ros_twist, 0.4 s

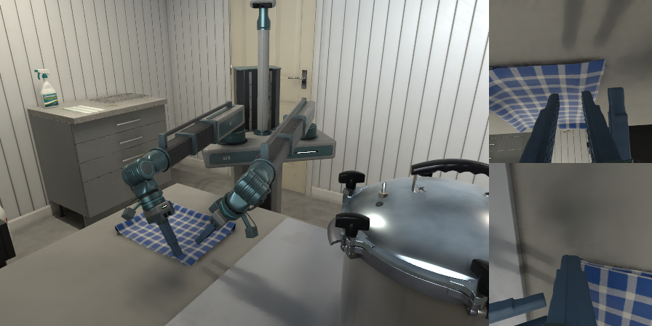R 720 -431 44, 35 36 -87, -68 -54 -50, 0. L 698 -356 67, -42 -48 -77, 75 -66 0, 27. Camera 1536 -403 597, -92 18 -35, 20 98 -1

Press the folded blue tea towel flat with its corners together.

right_twist: {linear: {x: 0.007, y: -0.005, z: 0.035}, angular: {x: 0.21, y: -0.17, z: -0.01}}
right_gripper: {position: 0.002}
left_twist: {linear: {x: -0.037, y: -0.033, z: 0.001}, angular: {x: 0.00, y: 0.00, z: -0.13}}
left_gripper: {position: 0.027}
